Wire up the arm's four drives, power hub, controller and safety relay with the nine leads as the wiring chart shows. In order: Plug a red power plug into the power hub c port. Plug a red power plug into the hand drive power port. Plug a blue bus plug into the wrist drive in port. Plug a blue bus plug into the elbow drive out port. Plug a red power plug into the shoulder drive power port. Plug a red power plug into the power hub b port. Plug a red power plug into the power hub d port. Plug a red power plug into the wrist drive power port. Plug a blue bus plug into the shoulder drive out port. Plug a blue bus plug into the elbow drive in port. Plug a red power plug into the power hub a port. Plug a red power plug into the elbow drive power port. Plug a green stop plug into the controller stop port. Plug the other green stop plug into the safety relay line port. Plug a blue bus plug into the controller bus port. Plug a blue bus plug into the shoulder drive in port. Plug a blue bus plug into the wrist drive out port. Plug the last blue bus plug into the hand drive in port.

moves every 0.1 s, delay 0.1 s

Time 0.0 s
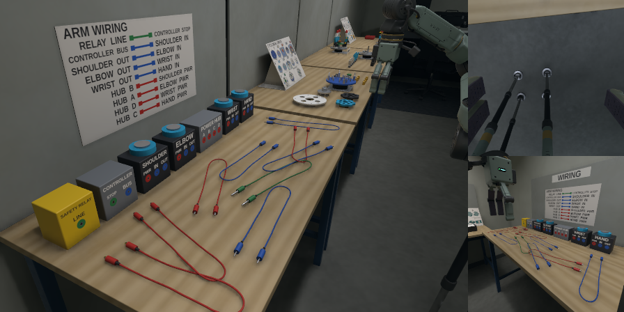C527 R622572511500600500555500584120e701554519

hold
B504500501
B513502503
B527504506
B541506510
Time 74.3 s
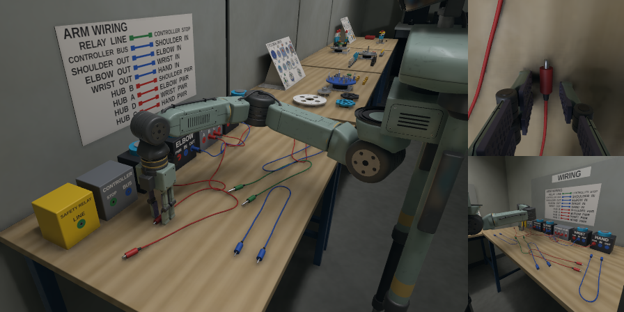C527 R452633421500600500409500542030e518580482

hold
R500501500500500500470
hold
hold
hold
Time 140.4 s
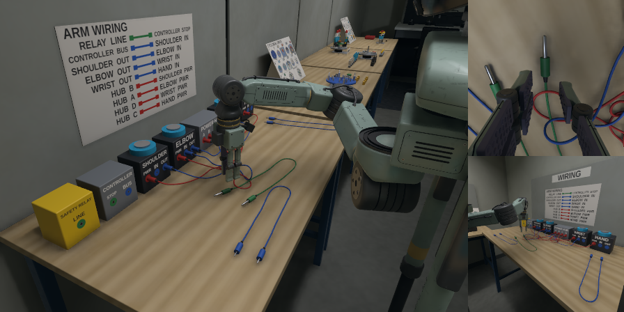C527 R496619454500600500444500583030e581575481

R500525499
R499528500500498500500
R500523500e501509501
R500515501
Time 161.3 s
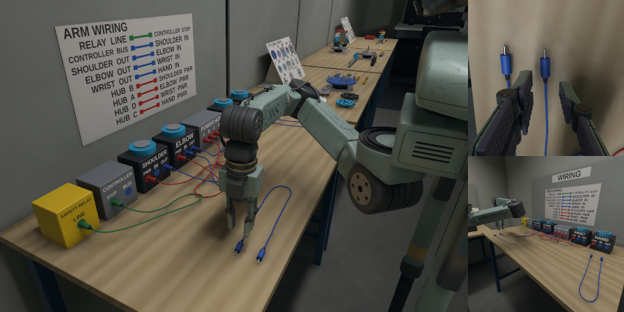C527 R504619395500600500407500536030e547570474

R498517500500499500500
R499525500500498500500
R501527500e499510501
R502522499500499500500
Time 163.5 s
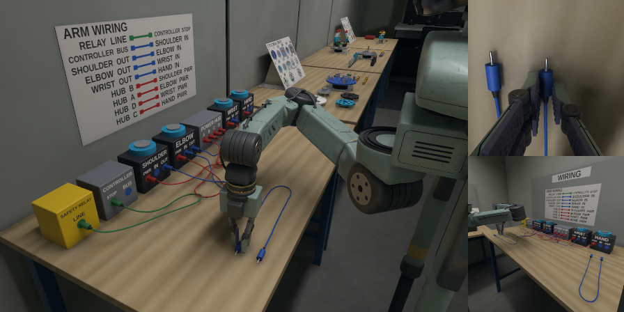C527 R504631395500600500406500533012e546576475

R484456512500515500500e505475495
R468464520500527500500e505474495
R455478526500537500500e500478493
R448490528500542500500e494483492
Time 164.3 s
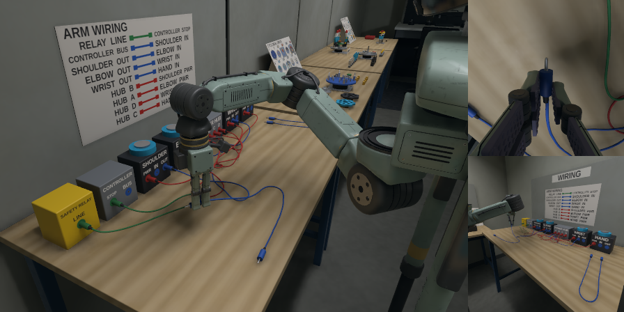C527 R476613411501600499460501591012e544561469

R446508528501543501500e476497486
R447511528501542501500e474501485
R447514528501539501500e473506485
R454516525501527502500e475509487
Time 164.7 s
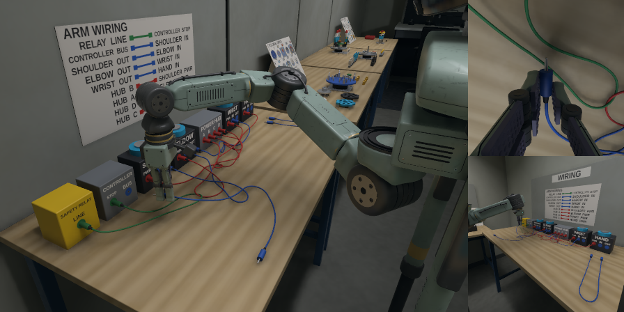C527 R454616422501600499520500598012e533560463

R463516521501515502500e478511489
R473515515501507501500e483511491
R483511508e489508494
R491507504
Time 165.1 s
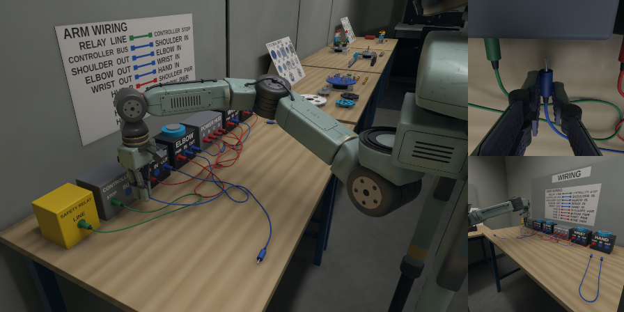C527 R438622430501600500546500589012e524564458

hold
hold
hold
R499499501
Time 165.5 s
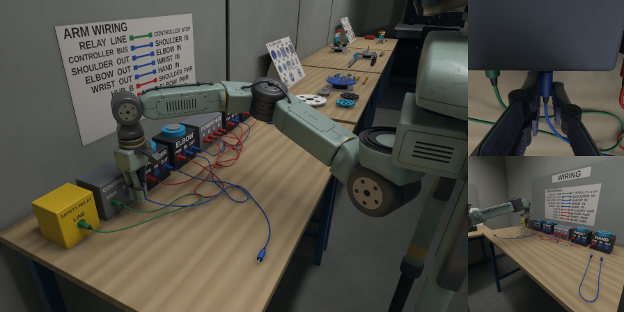C527 R436624431500600500546500589012e522565458

R497498503500499500500
R496498504
R496500503
R494500503
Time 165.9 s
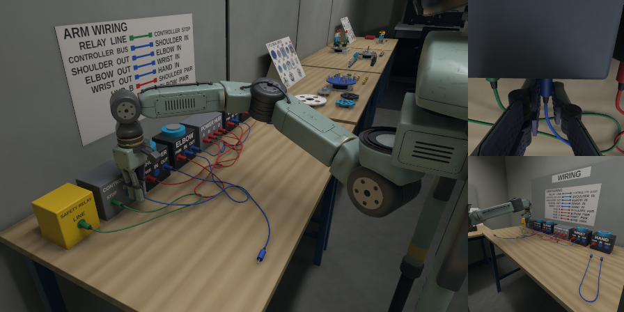C527 R435623432500600500545500589012e522565457

R492500503
R492500504500500501500
R491499505
R490499505
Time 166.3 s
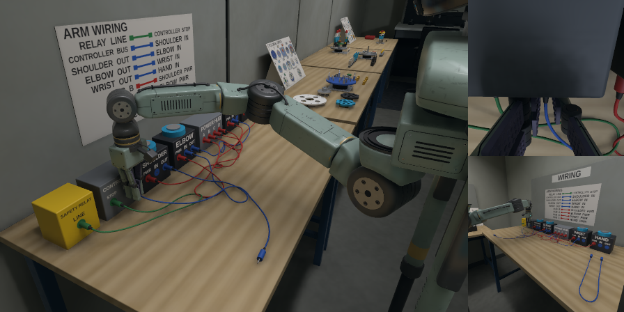C527 R433623434500600500545500589012e520566456

R489500506501500503500
R492500505
hold
R497499502501501502500
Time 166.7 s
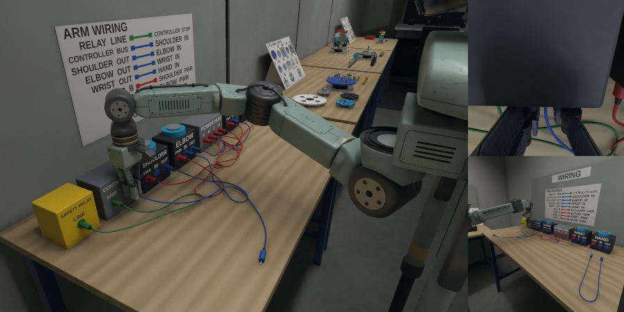C527 R431623434500600500545500590012e519567455

R500499500500501501500
R501499500
R501499500
hold
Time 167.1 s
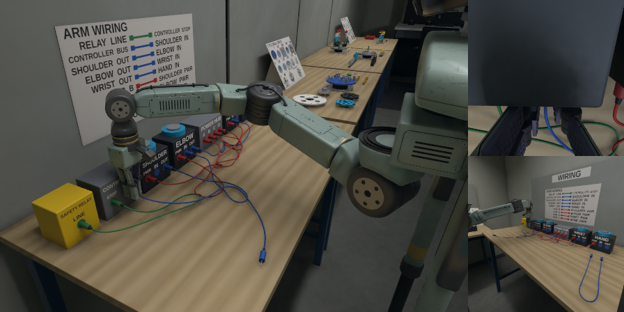C527 R431623434500600500545500589012e519567456

hold
R501499500501500500518
hold
hold
hold
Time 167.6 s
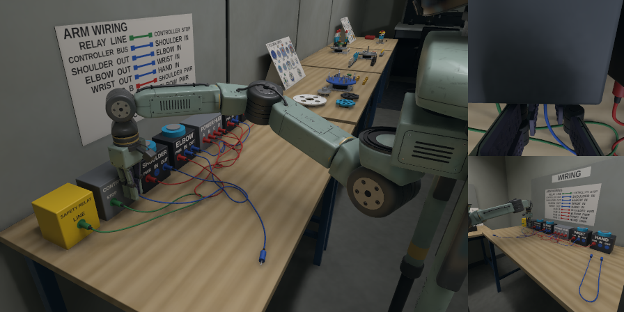C527 R432623434500600500545500589020e519567456

hold
hold
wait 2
R506492495e504492501
R512483488e507485501
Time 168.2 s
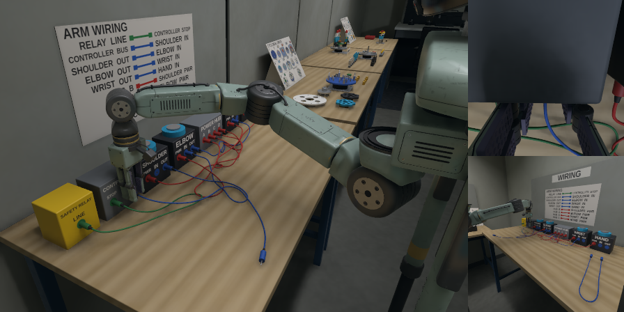C527 R432623434500600500545500589030e519567456

R515476472e506482498
R513476456e499484492
R505485443e488488483
R497493435e479493476
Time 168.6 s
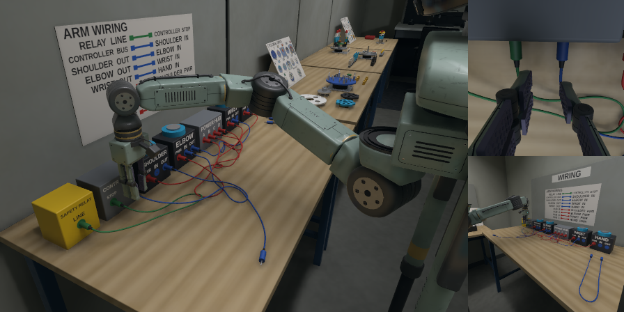C527 R437615423499600501545500589030e522560455

R493499433499501499500e474496470
R492499429e472498466
R493498432e473500464
R493496433e474499461
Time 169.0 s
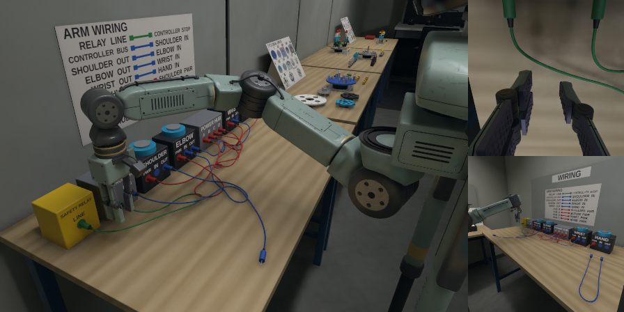C527 R435613396500600500546500589030e512558443

R495496450e482498468
R496496465
R497498484
R499499494
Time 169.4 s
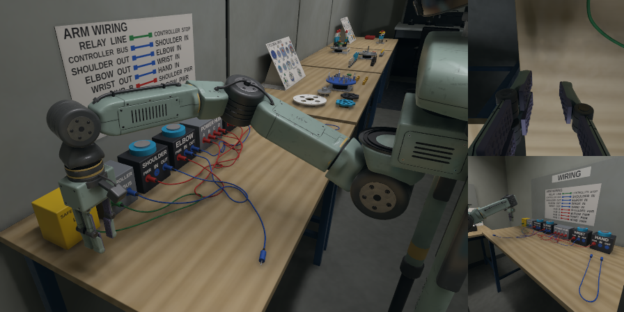C527 R433611374500600500546500589030e504557429

hold
hold
hold
B500497500
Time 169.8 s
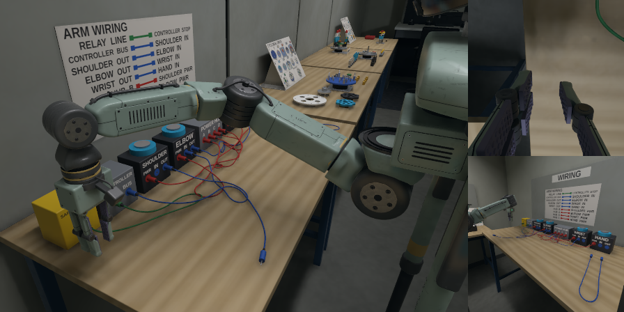C527 R433611372500600500546500589030e503558428

B501493500
B502487500
B502482500
B502477500
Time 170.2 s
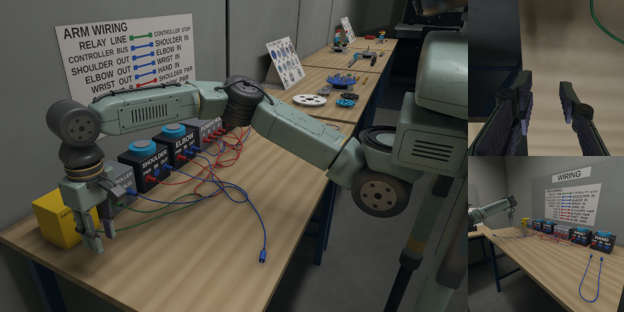C527 R433611375500600500546500589030e504558431

B503472500
B503469500
B504465500
B504462500
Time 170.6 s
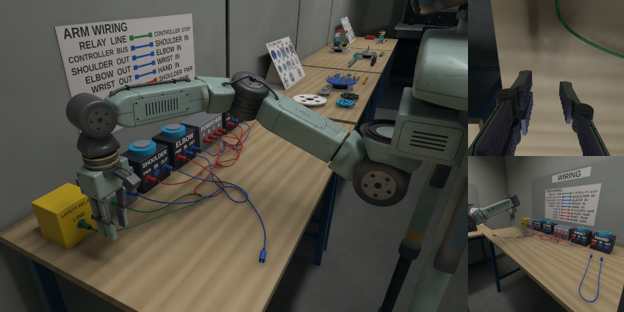C527 R438611385500600500546500589030e508558441

B505459500
B505457500
B505456500
B505455500
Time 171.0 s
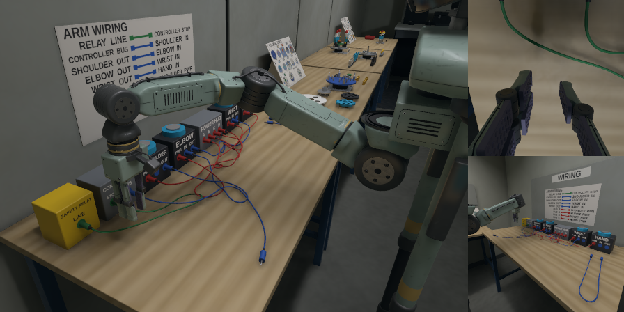C527 R444611401500600500546500589030e514558457

B504455500
B504456500
B505456500
B505459500
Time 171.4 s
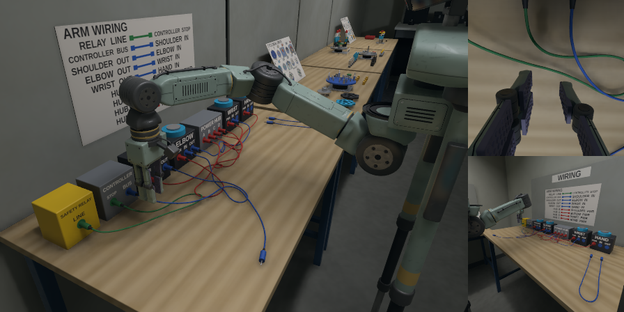C527 R451611418500600500546500589030e521558474

B504462499
B504465500
B503468500
B503472500
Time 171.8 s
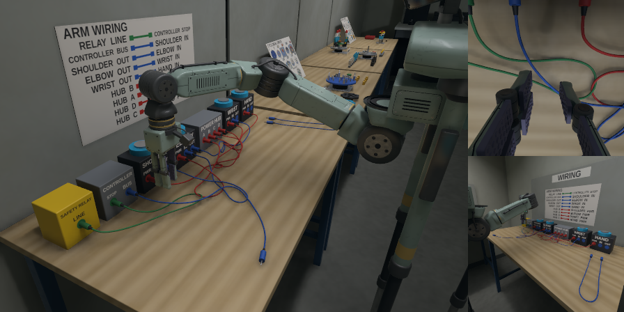C527 R457611433500600500546500589030e527558489

B502477500
B502482500
B502487500
B501492500
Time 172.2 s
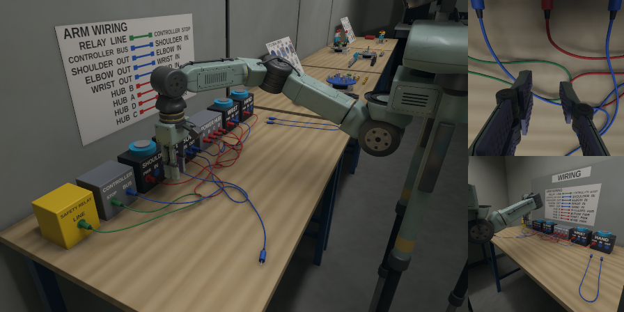C527 R461611443500600500546500589030e531558499

hold
hold
hold
hold
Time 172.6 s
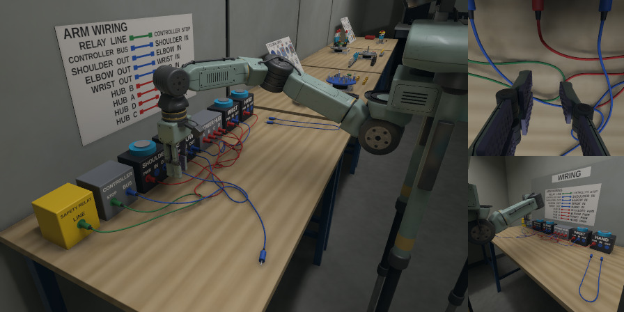C527 R461611445500600500546500589030e532558501

hold
hold
R508501492500491500500
R517502483500481500500
R527503472500471500500
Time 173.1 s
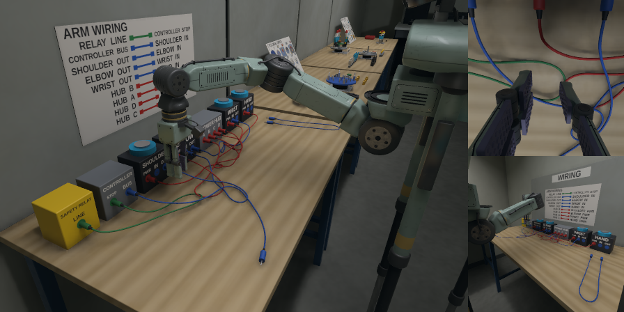C527 R462611443500600500542500591030e532558501

R533503466500464500500e500499499
R538504463500459500500e499500498
R539503463500457500500e497501495
R540503461500457499500
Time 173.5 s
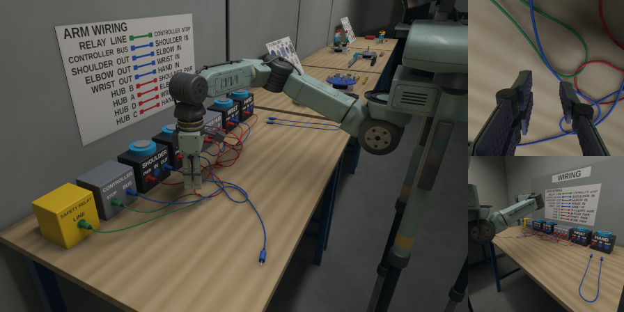C527 R475612431499600500494500600030e532558501

R539502460500457499500
R538503460500457499500e491507486
R538505460500457500500e490506482
R539504460500458500500e489507478
